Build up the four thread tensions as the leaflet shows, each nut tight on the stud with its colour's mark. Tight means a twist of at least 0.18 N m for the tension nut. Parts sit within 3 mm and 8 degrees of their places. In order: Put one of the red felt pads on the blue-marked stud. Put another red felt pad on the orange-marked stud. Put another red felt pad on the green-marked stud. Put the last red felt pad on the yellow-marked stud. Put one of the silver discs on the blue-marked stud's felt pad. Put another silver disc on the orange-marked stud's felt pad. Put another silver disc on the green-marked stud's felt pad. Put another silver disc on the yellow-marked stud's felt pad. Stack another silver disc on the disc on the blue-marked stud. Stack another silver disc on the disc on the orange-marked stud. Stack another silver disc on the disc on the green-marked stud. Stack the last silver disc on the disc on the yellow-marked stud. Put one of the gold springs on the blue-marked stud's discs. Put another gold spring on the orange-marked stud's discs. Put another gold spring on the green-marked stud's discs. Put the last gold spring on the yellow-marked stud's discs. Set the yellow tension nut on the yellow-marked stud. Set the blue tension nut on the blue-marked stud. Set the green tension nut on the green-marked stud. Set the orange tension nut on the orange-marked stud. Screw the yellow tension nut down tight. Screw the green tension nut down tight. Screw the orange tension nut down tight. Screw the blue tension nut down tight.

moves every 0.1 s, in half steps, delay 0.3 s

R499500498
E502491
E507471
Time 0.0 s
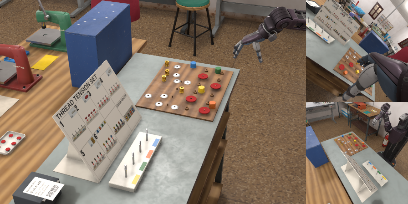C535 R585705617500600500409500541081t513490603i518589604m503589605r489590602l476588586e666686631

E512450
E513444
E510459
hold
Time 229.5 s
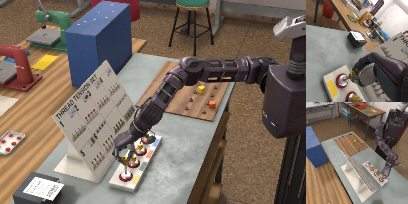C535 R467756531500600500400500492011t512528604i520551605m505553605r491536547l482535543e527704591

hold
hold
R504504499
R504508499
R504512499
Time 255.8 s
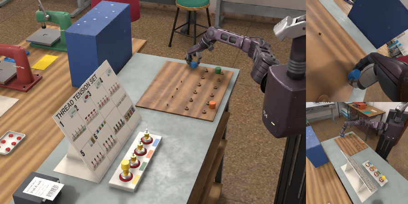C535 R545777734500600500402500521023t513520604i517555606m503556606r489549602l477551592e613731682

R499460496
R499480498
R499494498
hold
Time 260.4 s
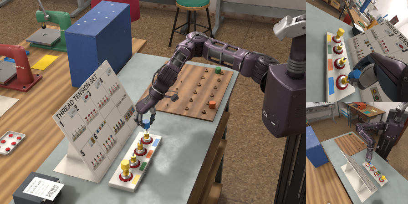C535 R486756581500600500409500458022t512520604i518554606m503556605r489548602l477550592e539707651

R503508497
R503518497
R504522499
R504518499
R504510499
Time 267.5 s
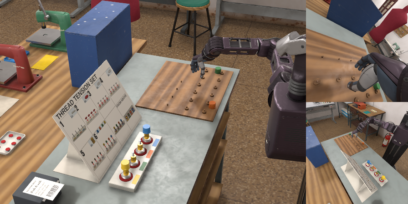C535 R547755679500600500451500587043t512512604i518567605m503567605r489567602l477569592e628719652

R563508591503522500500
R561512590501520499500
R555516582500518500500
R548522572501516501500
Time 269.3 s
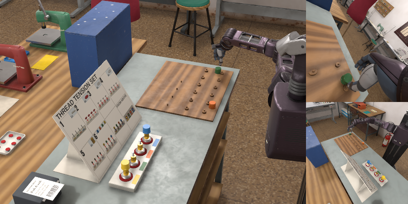C535 R574765719500600500480500598043t512512604i518567605m503567605r489567602l477569592e631720652

R499546499
R499542499
R498532496
R500520497
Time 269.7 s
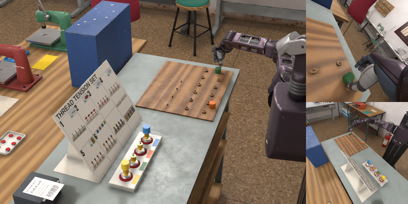C535 R574771719500600500480500598043t512512604i518567605m503567605r489567602l477569592e631720652

R500508497
hold
hold
Rt500505500i500495500m500496500r500495500l500496500
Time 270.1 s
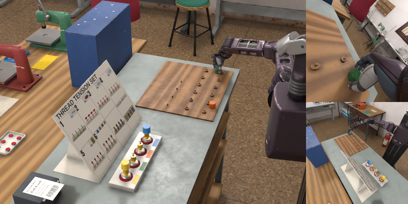C535 R574777719500600500480500598043t512512604i518567605m503567605r489567602l477569592e630720652

hold
Rt500505500i500495500m500496500r500495500l500496500
Rt500504500i500496500m500496500r500495500l500496500
Rt500504500i500496500m500496500r500495500l500495500
Rt500504500i500496500m500496500r500495500l500495500
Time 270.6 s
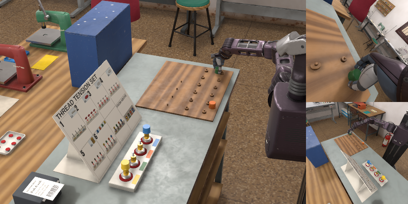C535 R574777719500600500480500598036t512515604i518563605m503564605r489564602l477566592e630720652

Rt500504500i500496500m500496500r500495500l500495500
Rt500504500i500496500m500496500r500495500l500495500
Rt500501500i500499500m501500500
R500490497t500506498i500498499m501500499
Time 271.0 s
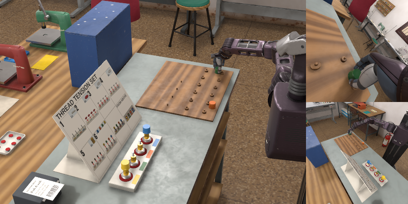C535 R574777719500600500480500598027t513519604i518558605m503559605r489558602l476560592e630720652

R500480497t501510497i500496498m500498499
R500464497t501512497i500494498m500497499
R499454499t501510498m500496499l501499500
R499468499
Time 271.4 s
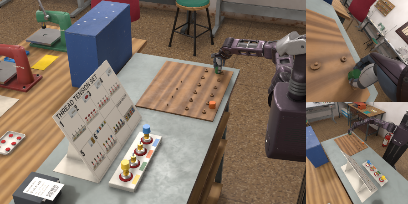C535 R574776719500600500480500598025t513520604i518557605m504559605r489553602l476555592e630720652

R500488497
hold
hold
R490480485500498500500
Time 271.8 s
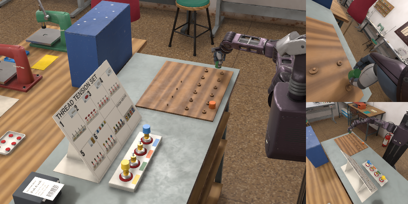C535 R574769719499600500480500598023t513522604i518557605m503559605r489553602l477555592e631720652

R479462467499494499500
R465458440501488499500e508510497
R453466418500482500500
R444476404500480500500
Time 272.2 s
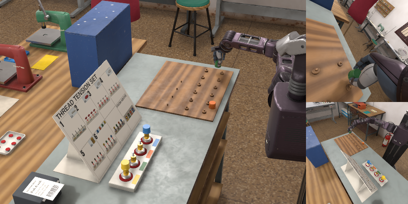C535 R573766717500600500479500598023t513522604i518557605m503559605r489553602l477554592e631720652

R443486400499478499500
R441490399499476499500
R441492402497476500500
R441492399499474501500
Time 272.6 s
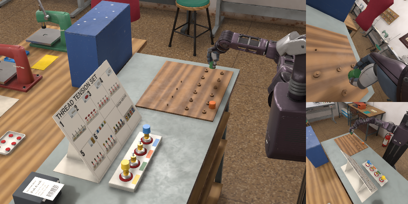C535 R563760700500600501467499594023t513522604i518557605m503559605r489553602l477554592e634721651

R441492399500474500500
R441492399499472499500
R438492399499472499500
R438492399497472500500
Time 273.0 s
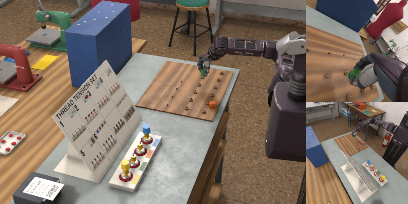C535 R551758679500600501450499587023t513522604i518557605m503559605r489553602l477554592e631719652

R441492399497472500500
R444492401500472500500
R443492400500472500500e436470501
R441492399499470501500e429466497
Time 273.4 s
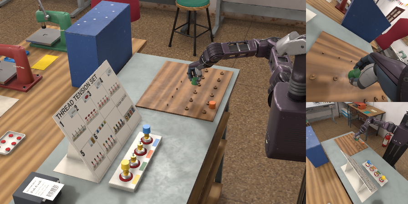C535 R538756658500600500434500575023t513522604i518557605m503559605r489553602l477554592e622716654

R443490400499472501500e429466494
R443492400500472500500e419470487
R443492400500472500500e420468483
R443492400499470499500
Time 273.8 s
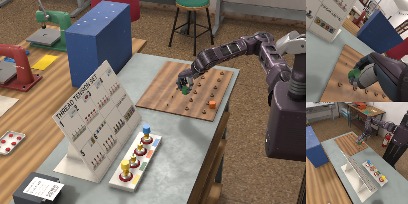C535 R526755637500600500419500559023t513522604i518557605m503559605r489553602l477554592e608710654

R443490400497470500500
R443490400499472501500
R444490401499474501500
R444492401500472500500e421482453
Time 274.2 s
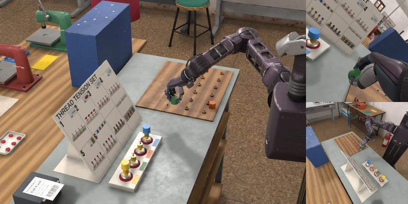C535 R513753616501600500409501541023t513522604i518557605m503559605r489553602l477554592e590703650

R444492401500472500500e425482449
R443490400500474503500e427486443
R443490400499474501500e431492439
R444490401499474501500e434492433
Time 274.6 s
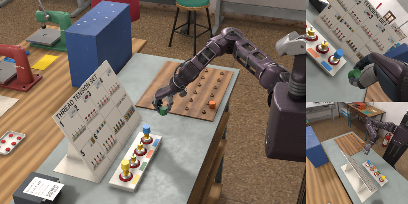C535 R501751595501600500402501521023t513522604i518557605m503559605r489553602l477554592e572699641

R444492401499476501500
R444494399500478503500
R444500401501478501500
R449508408500480500500
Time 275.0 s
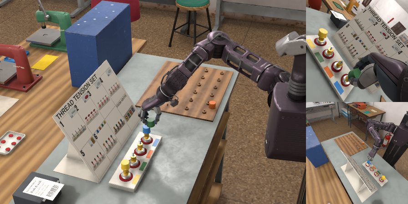C535 R489750574501600500400501503023t513522604i518557605m503559605r489553602l477554592e556696628

R455518419499482501500
R468528446500488503500
R483532471500494503500e486516474
R494520489
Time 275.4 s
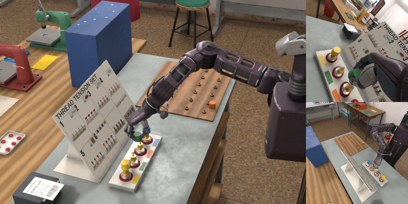C535 R477751554502600500401502487023t513522604i518557605m503559605r489553602l477554592e544698611

R500506497
hold
hold
hold
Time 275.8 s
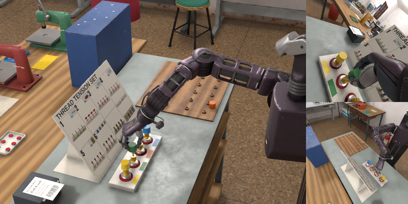C535 R474756548500600500401500483023t513522604i518557605m503559605r489553602l477554592e540702604

hold
Rt500509498m500495499
R504498498
hold
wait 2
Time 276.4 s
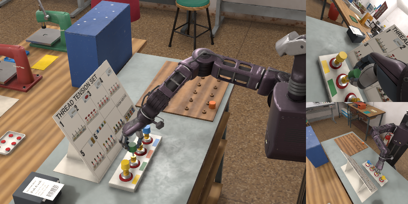C535 R474756548500600500401500483023t513522604i518557605m503559605r489553602l477554592e540702604

R500508497
R501516496
R503520497
R501518499
R501510499
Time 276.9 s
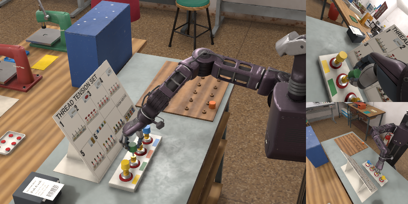C535 R474757548500600500401500483023t513522604i518557605m503558605r489553602l477554592e540703604

hold
hold
hold
R501506499
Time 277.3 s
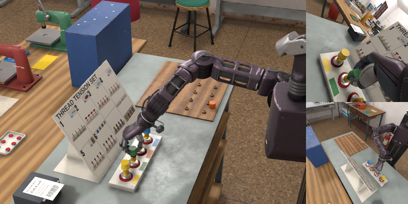C535 R474761548500600500401500483023t513522604i518557605m503558605r489553602l477554592e540704604

R501512499500506500500
R501508499500534500500
R501502499500564500500
R500500497500580500500e485486442
R501500499503576500500t500507499i499496500m500496499e486474430
